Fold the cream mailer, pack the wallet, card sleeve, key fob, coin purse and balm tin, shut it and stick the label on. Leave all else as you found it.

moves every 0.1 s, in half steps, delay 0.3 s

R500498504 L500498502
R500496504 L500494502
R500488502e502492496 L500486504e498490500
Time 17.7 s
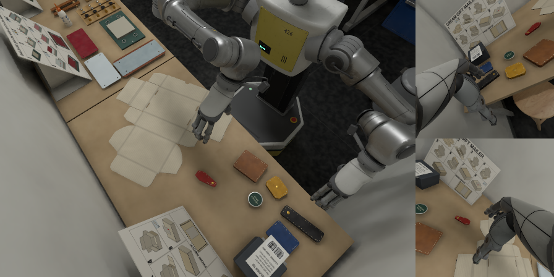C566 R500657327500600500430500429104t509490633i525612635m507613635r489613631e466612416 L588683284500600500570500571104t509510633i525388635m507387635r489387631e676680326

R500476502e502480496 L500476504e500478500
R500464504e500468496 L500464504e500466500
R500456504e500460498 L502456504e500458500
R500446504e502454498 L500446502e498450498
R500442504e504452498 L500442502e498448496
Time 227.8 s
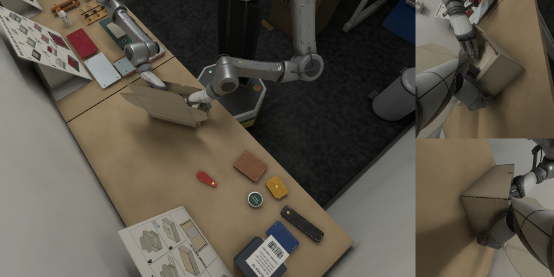C566 R432708380475567430595505470029t515527634i524572635m507572635r489568631e382659497 L481708366491593464597500475028t515471633i525426635m507427635r489428631e589678401

L502500500t500483495i500506499m500504499r500502500
L504500500t500482495i499506499m500504499
L504500502t500483495i499506499m500505499r500502500
L504500502t500483495i499506499m500504499r500502500
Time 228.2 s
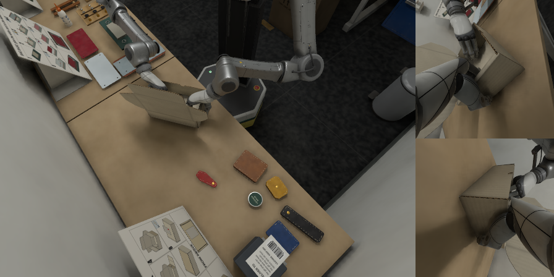C566 R432708380475567430595505470029t515527634i524571635m507572635r489568631e382659497 L481708366491593464597500475021t516467633i525429634m507430634r489430631e590678401

L502500502t500482494i499508498m500506499r500503500
L500500502t499482494i500508498
Lt499481493i500509498m499506498r500503500
Lt499479492m499507498r500503500
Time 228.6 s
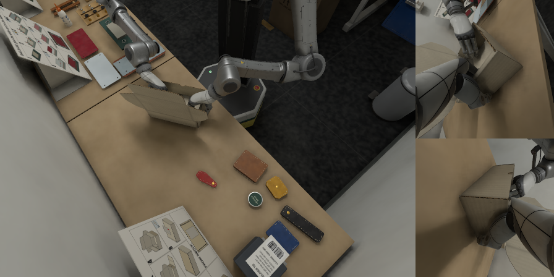C566 R432708380475567430595505470029t515527634i524572635m507572635r489568631e382659498 L482708366491593464597500475013t517462632i524433634m507433634r489433631e591678401

L498500504496500502500t499478491i499508497
L498500506486500505500t499477491i499508498m500506499r500502500
L498500510478500507500t499477490i499507498m500506498r500503500
L498500510474500507500t499476489i499508497m500507497r500506498
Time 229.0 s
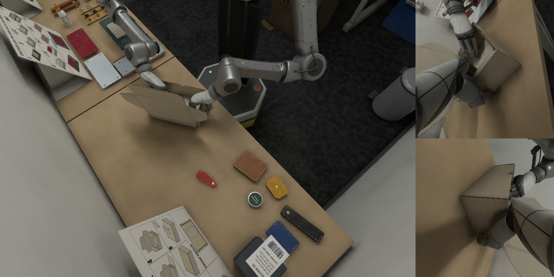C566 R432708380475567430595505470029t515527634i524572635m507572635r489568631e382659498 L483708365491593464597500475007t517460632i525437634m506436634r489436632e591678401

L498502508474500507500t499474489i498510497m500508497r500507497
L498502508474500509500t499474489
L498502508474500509500t499474489i499509497
L498502508472500509500t498474488r500505498
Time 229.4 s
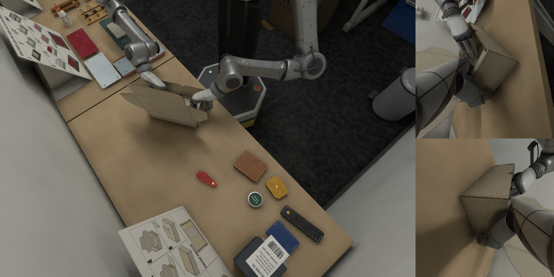C566 R432708380475567430595505470029t515527634i524572635m507572635r489568631e382659498 L483708366488587452597500475004t517459632i525439633m506438634r488437632e593681406

L498502506472500509500t498474488
L500502506472500509500t498473488
L500502506476500507500t498473488i498508497
Lt498473488
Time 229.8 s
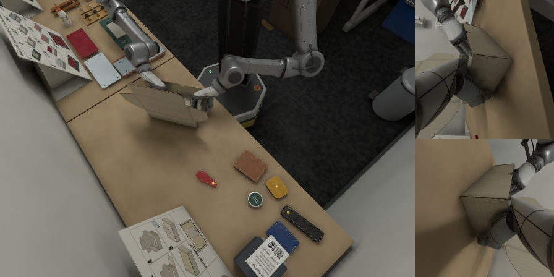C566 R432708380475567430595505470029t515527634i524572635m507572635r489568631e382659497 L483708366483574435597500475004t517459633i525440634m507438635r488438631e596687416

Lt497473488
L500506502488502505500t497473487
Lt497473487
Lt497473488
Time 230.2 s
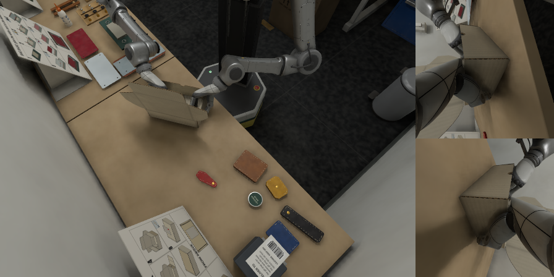C566 R432708380475566429595505470029t515527634i524572635m507572635r489568631e383659498 L483708366483569429597500476004t517460633i524439634m507439635r488438631e595688419

Lt496473488
Lt496473488
Lt496473487i499507497
L500506502t497483493i500504498m500504498r500503499
L500512502t499497499i500501500m500501500r500501500
L500516502t500501500i500499500m500499500r500499500
L500520502486502501500
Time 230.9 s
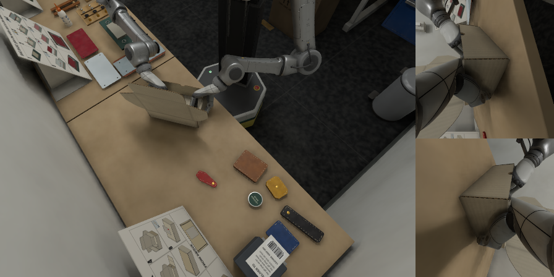C566 R432708380475566430595505470029t515527634i524572635m507572635r489568631e382659498 L483708366483569429597499476004t517460633i524439634m507439635r488438631e595689419

L500522500486502497500t500499500i500499500m500498500r500498500
L502524500486502497500t500499499i500498500r500498500
L502524498488502499500t500501499i500496500m500496500r500496500
L504524498488502499500t499506499i500491501m500492500r500491500
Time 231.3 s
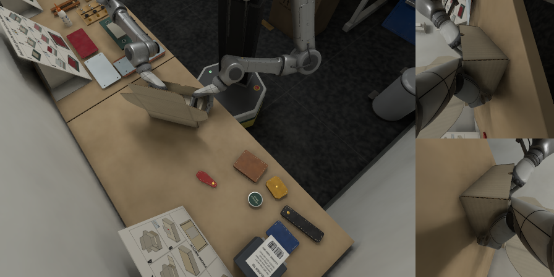C566 R432708380474567430595505470029t515527634i524572635m507572635r489568631e383659497 L483708367484568429597498476009t516463634i524438634m507438635r488437631e594689419

L504522496t499509500i500487502m500491500r500490500
Li501485502
Lt499503501i501485502
Rt500504499i501499500m500499500 Lt500497501i502497502m499503501r501504500
